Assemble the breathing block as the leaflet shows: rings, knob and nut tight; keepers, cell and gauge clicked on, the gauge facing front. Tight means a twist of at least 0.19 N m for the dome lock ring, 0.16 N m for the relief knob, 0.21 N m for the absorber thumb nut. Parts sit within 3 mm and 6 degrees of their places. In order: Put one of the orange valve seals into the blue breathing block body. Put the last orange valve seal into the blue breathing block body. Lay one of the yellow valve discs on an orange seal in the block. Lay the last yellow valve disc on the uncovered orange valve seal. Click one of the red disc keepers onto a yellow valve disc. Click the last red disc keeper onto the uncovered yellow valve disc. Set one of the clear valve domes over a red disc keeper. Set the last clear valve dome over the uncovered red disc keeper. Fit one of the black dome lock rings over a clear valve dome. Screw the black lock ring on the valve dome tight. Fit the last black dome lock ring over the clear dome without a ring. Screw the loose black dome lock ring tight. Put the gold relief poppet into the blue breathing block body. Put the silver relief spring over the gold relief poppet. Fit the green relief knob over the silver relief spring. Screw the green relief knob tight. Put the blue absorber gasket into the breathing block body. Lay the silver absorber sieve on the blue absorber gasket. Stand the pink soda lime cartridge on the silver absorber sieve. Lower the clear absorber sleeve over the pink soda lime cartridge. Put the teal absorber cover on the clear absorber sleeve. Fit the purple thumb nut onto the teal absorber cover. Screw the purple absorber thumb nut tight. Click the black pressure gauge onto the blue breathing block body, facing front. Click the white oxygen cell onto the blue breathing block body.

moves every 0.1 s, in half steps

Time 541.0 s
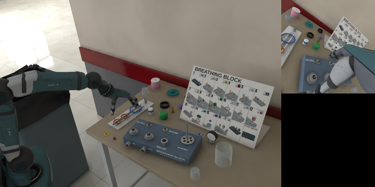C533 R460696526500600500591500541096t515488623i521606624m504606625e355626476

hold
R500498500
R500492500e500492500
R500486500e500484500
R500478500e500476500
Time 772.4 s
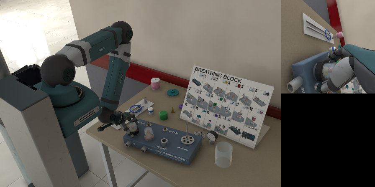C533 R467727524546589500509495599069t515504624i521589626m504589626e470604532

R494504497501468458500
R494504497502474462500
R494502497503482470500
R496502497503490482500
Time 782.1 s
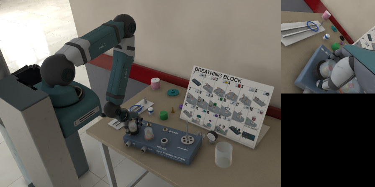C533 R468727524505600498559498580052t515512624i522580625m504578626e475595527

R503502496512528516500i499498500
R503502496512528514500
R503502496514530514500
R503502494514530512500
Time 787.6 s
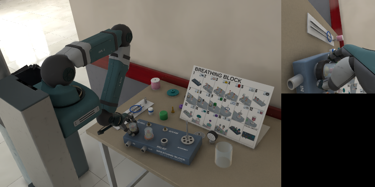C533 R467727524548588501508495600052t514513624i522580625m504580625e470606532

R506498501502524525500
R504498501502524525500
R504498501503524523500
R506500499505526523500
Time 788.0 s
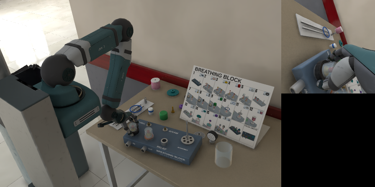C533 R467727524531595495526496596051t514513624i522580625m504579625e472600531

R504500499507528521500t503509500i499495500
R504500499507528521500t503508500m500499500
R504500499507526519500
R504500499507528519500t503507499
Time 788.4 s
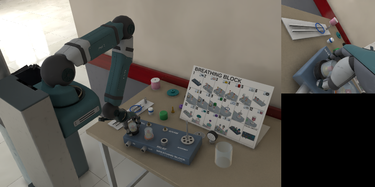C533 R467727524515599495546497589051t515514624i521581626m504579625e474596529

R504502499509528518500m500499500
R504502499509528518500
R504502499510528516500
R504502499512528516500
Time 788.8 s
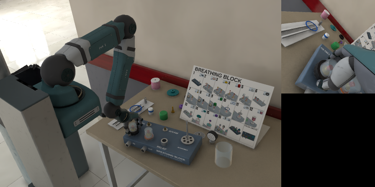C533 R468728523502600500564498577051t515513624i521580626m504579625e475595527

R503500496512528516500
R503502496512528514500
R503502496514528514500
R503502496514528512500
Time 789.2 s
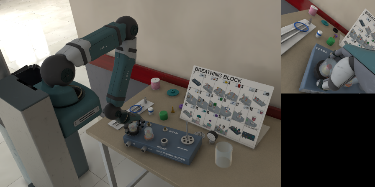C533 R468728523492599511579500562051t515513624i521580626m504579625e477596526

R501502496516528513500t502506500
R501502496516528513500t502507500
R501502496517528511500
R501502496515522508500
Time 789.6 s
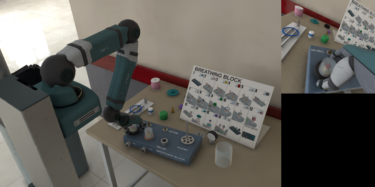C533 R468728523487597523588501547051t515513624i521580626m504579625e479600525

R501502496511518506500
R500502498508510503500
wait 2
Rt501505500i500496500
Rt500502500i500499500m500499500
Rt500499500i500501500m500501500
Rt500497500i500503500m500504500
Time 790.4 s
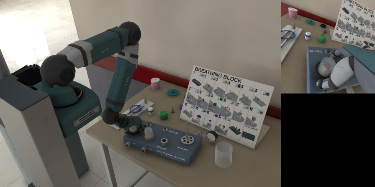C533 R468728523487595529592501539052t515513624i521581626m504579625e479602524

Rt500495500i500505500m500506500
Rt500492500i500507500m500508500
Rt500494500i500504499m500505500
Rt500497500
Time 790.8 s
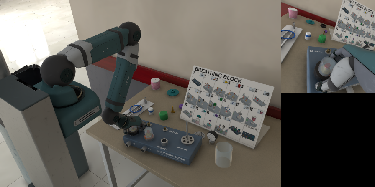C533 R468728523487595529592501539066t515506624i521588626m504587625e479602524

R500500500498498500500
R500498502490488496500
R501496504483476491500
R499496506478464484500
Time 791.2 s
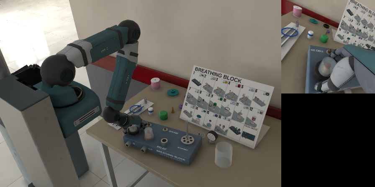C533 R468728523487596524589501545067t515505624i521588625m504587625e479599525

R497498506476458482500
R497498506477456480500
R497498506479454479500
R497498506479454477500
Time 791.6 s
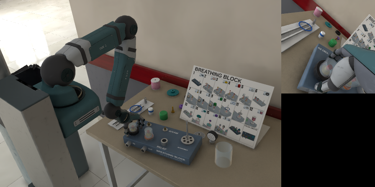C533 R468728523499600503568498573067t515505624i521588625m504587625e476596527

R495498503482454475500
R495500503484456471500
R493500503488456470500
R493500503489458468500
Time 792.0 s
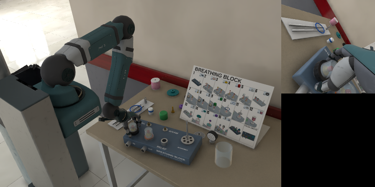C533 R468727524521598495540497592067t515505624i521588625m504587625e473597529

R492502501491458466500
R492502499493460465500
R492504499496462463500
R492504497498464459500
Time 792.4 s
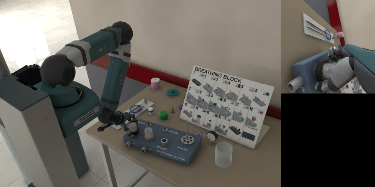C533 R467727524546589500510495599067t515505624i521588625m504587625e470605532

R492504497501468458500
R494502497504474462500
R494504497503480470500
R496502497503490482500
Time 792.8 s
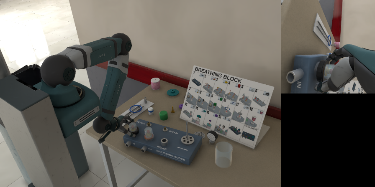C533 R467727524567573513488494599067t515505624i521588625m504587625e467617533

hold
R500500500
hold
Rt500506500i500494500m500495500
R502500500
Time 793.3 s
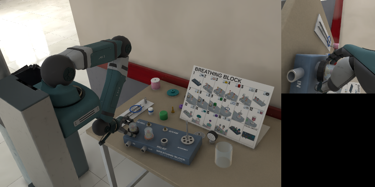C533 R466727524569571514486493599065t515506624i521587625m504587625e467619533

R502502502i500494500m500495500
R502502502t500505500i500496500m500495500
Rt500502500i500498500m501500500
R502498500499504508500t501506500i500497500m501500500
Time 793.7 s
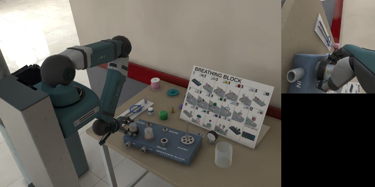C533 R467728524569571514486493599055t515511624i521581625m504581625e467619533

R504498501497510518500t501509500i500495500m500499500
R506496501496516526500m500499500
R506496503498520528500t501510499i499493500m500497500
R506498503500522528500i499492500m500497500
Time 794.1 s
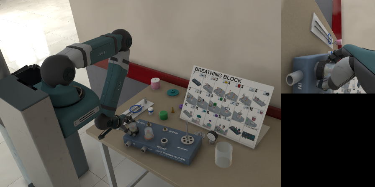C533 R467728524558581506498494600053t515512625i522580625m504580625e469611533

R506498503500522528500
R506498503500524526500
R506498501502526527500
R506498501504526525500
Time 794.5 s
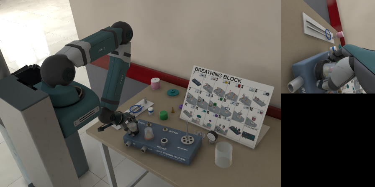C533 R467728524540591498516495599052t515512624i521580626m504578625e471602531

R506500501504526525500t501508499i500494499m500501500
R506500501505526523500i500495499
R506498499505528523500t502507500
R504498499507528521500t502508500
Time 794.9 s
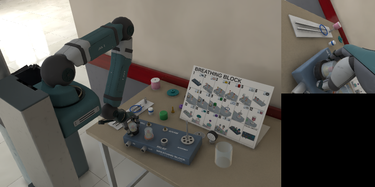C533 R468728524525597495534496594052t514512624i521580625m504579625e473597530

R504500499509528520500m500499500
R504500499509530520500t502510500i500494500
R504500499509530520500
R504500499509530518500
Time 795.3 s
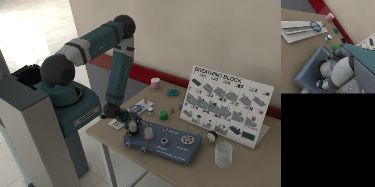C533 R468728524507600497556498583052t514512625i522580625m504579625e475595528

R505500497512528516500t503510499i499493499
R502502498510524512500t503509499
R502502498509520509500
hold
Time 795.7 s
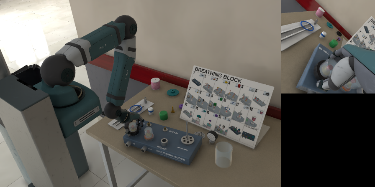C533 R468728524497600504570499571052t514512624i521580625m504579625e476596526

R502500500502504502500i500494500
Rt502508500
Ri500495500
R500500500498498498500t502506500i500496500
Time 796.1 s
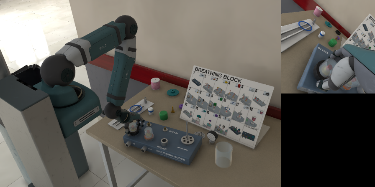C533 R468728524497600505571499570052t514512625i521580626m504578625e477596526

R497500504495488495500t501502500i500499500
R493500507491482495500t500499500i500501500m500501500
R494500511493484495500t500497500i500503500m500504500
R494500515498490498500t500497500i500504500m500504500
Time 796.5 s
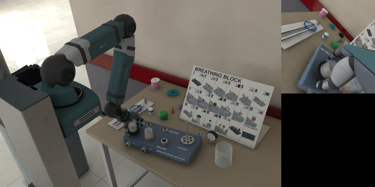C533 R467728524500600500565500576054t514511625i521580626m504579625e475595528

R491500519500492500500
R488500522500492500500
R488500524500492500500
R488500522500492500500
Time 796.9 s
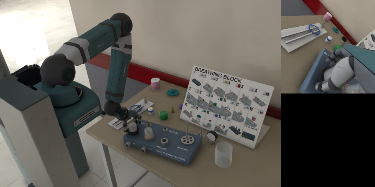C533 R465728528500600500560500580062t514506625i521584626m504582625e471594530

R481500507500494500500
R473500490500494500500
R467500477t500502500m500501500
R471500477500496500500t501502500m500502500
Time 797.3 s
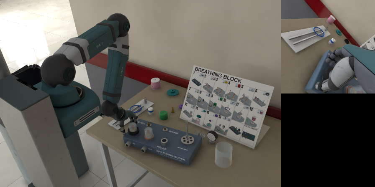C533 R460728528500600500556500583060t514508625i521584626m504583625e468595533

R492500487500500500500
R515500496500506500500
R527500498500510500500
R527500494500510500500
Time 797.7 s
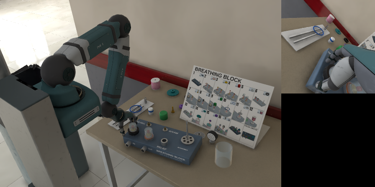C533 R461728526500600500557500582060t515509625i521584626m504585625e470596532

R526500488500510500500
R523500483500510500500m499498501
hold
R505498495
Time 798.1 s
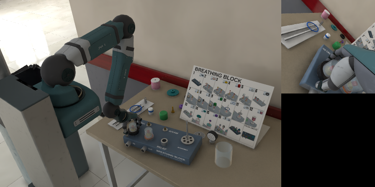C533 R466728524500600500563500578060t515509625i521584626m504585626e474595528

Rm500498500
R500500498m500498499
hold
hold
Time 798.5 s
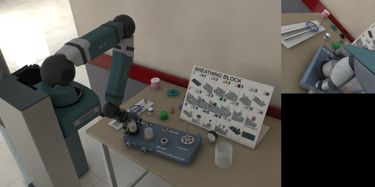C533 R466728524500600500563500578060t515509625i521584626m504585626e474595528

R507500493500504500500
R514500486500508500500
R517500482500510500500
R515500482500508500500
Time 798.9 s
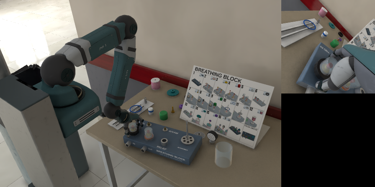C533 R468728522500600500566500575060t515509625i522586626m504584625e477596526

R511500479500508500500i499498499m500501500
R507498479500508500500
R505498479500506500500
R503500480500506500500i500497500
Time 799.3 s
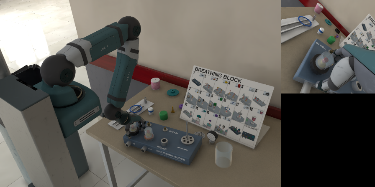C533 R470728518500600500570500571061t515509625i521586625m504584625e480596523

R510502498
R517502519500500500500
R524500530500496500500
R520498529i500501501
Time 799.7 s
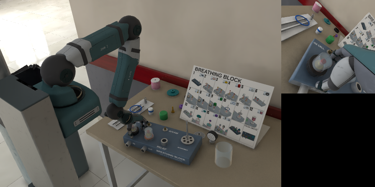C533 R473728520500600500571500571059t515509625i521583625m504584625e481595522

R503498519500496500500
R484500510500494500500i500501500
R476500508500492500500
R476500510500490500500
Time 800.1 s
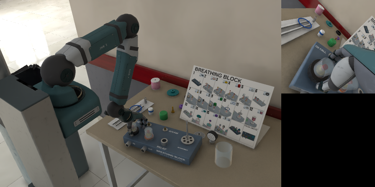C533 R472728523500600500568500573061t513508624i521584625m504584625e478594525

R477500515500490500500t503501500
R479500517500490500500t504502500
R483500520500492500500
R486500524500492500500
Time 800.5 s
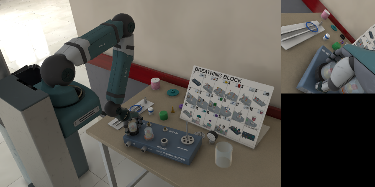C533 R467728526500600500562500578062t515507624i521584625m504584625e473594529

R488502524500492500500t503504500
R488502522500492500500
R481500507500494500500t501505500
R472500488500496500500t500505500
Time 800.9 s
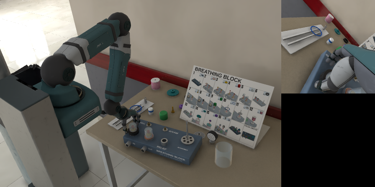C533 R464728530500600500557500582059t517510624i521584625m504584625e469594532

R467500477500496500500t499501500
R471500477500496500500t498499500
R490500488500500500500t498498500
R513502496500506500500
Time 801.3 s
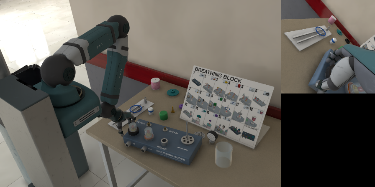C533 R459728526500600500556500583059t516511624i521584625m504586625e468597533

R525502498500508500500
R528500492500510500500m500498500
R524500488500510500500
R521500485500510500500
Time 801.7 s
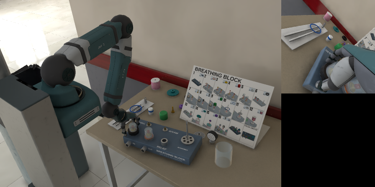C533 R463728525500600500560500580060t515510624i521584625m504586625e472596530

R514500488m500497500
hold
Rm500496500
hold
